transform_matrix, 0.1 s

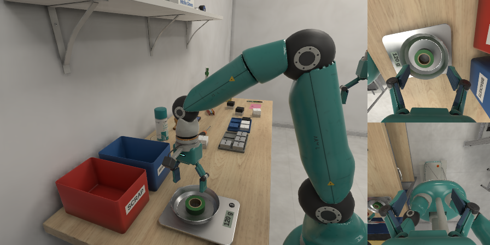R 364 71 303, 0 0 -100, 0 -100 0, 96. L 56 535 108, -7 -4 -100, 21 98 -6, 82. Camera -405 353 522, 85 36 -39, 37 -93 -3
right matrix: 1.000 -0.001 -0.001 0.364 -0.001 -1.000 0.000 0.071 -0.001 0.000 -1.000 0.303; gripper: 0.096
left matrix: -0.976 0.207 -0.067 0.056 0.210 0.977 -0.045 0.535 0.056 -0.057 -0.997 0.108; gripper: 0.082

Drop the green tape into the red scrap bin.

right matrix: 1.000 -0.001 -0.001 0.364 -0.001 -1.000 0.000 0.072 -0.001 0.000 -1.000 0.302
left matrix: -0.965 0.251 -0.080 0.056 0.251 0.968 0.009 0.519 0.079 -0.011 -0.997 0.105
